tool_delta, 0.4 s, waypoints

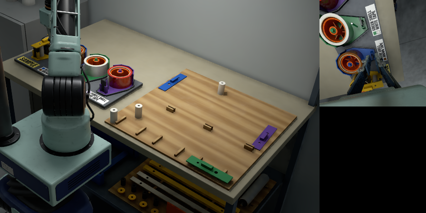R -344 857 1577, 0 100 -1, -63 -1 -78, 16. Base. Camera 954, 4 57 82, 100 -7 0

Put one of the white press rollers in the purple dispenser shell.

R589502460500500536505 B500500500
